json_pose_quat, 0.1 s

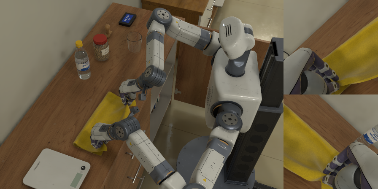R 487 82 865, 7 -1 -100, 98 -16 7, 0, tips 16 38 125, 21 52 126, 4 50 126, -13 47 122, -28 49 109. L 548 296 866, 11 -4 -99, -94 31 -12, 0, tips 16 -36 125, 22 -50 126, 3 -47 124, -13 -47 122, -28 -49 109. Base. Camera 279 1005 1987, 10 -65 -75, -99 -15 0
{"right": {"position": [0.487, 0.082, 0.865], "rotation": [0.028, 0.762, 0.647, 0.024], "gripper": 0.000, "thumb": [0.016, 0.038, 0.125], "index": [0.021, 0.052, 0.126], "middle": [0.004, 0.050, 0.126], "ring": [-0.013, 0.047, 0.122], "little": [-0.028, 0.049, 0.109]}, "left": {"position": [0.548, 0.296, 0.866], "rotation": [0.035, -0.587, 0.808, -0.048], "gripper": 0.000, "thumb": [0.016, -0.036, 0.125], "index": [0.022, -0.050, 0.126], "middle": [0.003, -0.047, 0.124], "ring": [-0.013, -0.047, 0.122], "little": [-0.028, -0.049, 0.109]}, "base": [0.000, 0.000, 0.000]}

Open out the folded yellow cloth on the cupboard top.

{"right": {"rotation": [0.028, 0.759, 0.650, 0.024], "thumb": [0.020, 0.076, 0.106], "index": [0.019, 0.033, 0.117], "middle": [0.005, 0.040, 0.120]}, "left": {"thumb": [0.019, -0.071, 0.107], "index": [0.018, -0.029, 0.116], "middle": [0.005, -0.041, 0.120]}}
